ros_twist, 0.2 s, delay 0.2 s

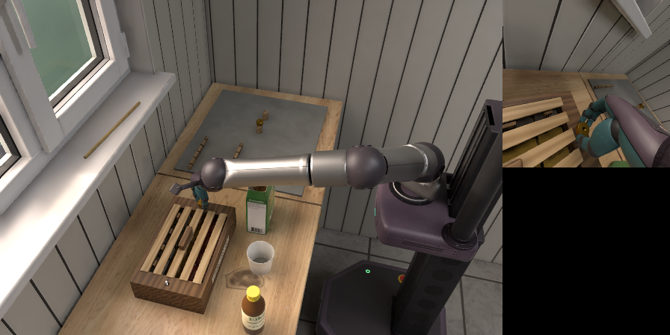R 658 204 104, 0 0 -100, 64 -77 0, 20, tips 15 28 124, 24 62 126, 6 63 126, -10 42 56, -22 42 51. Base. Camera 283 984 1052, 20 -70 -69, -96 -27 -1

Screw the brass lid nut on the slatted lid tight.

twist: {linear: {x: 0.002, y: 0.001, z: -0.001}, angular: {x: -0.01, y: 0.01, z: -1.00}}
gripper: {position: 0.005}
thumb: {thumb_x: 0.000, thumb_y: 0.000, thumb_z: 0.000}
index: {index_x: 0.000, index_y: 0.000, index_z: 0.000}
middle: {middle_x: 0.000, middle_y: 0.000, middle_z: 0.000}
ring: {ring_x: 0.000, ring_y: 0.000, ring_z: 0.000}
little: {little_x: 0.000, little_y: 0.000, little_z: 0.000}
cmd_vel: {linear: {x: 0.000, y: 0.000}, angular: {z: 0.00}}
